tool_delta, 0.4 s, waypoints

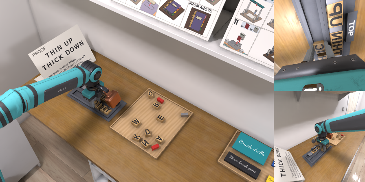R -208 1103 903, 0 100 0, 59 0 81, 33. Base. Camera 1137, 0 75 67, 100 -1 0

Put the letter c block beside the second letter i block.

R494499502500500500495 B500501500
